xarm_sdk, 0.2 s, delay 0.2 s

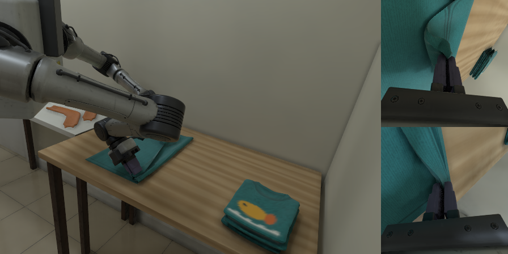R 338 -29 31, 55 -44 -71, 56 -44 71, 5. L 477 244 51, 56 -43 -71, 56 -43 71, 3. Base. Camera 332 -771 533, 22 89 -40, 98 -18 12
right.set_servo_cartesian([338.4, -29.2, 30.8, 135.1, 0.1, 51.7])
right.set_gripper_position(45)
left.set_servo_cartesian([477.2, 244.1, 50.7, 135.0, 0.2, 52.2])
left.set_gripper_position(23)
base.move(0.0, 0.0, 0.0)

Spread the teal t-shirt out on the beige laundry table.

right.set_servo_cartesian([339.7, -29.8, 31.6, 134.9, 0.2, 51.6])
right.set_gripper_position(62)
left.set_servo_cartesian([472.8, 248.0, 33.2, 135.0, 0.2, 52.3])
left.set_gripper_position(0)
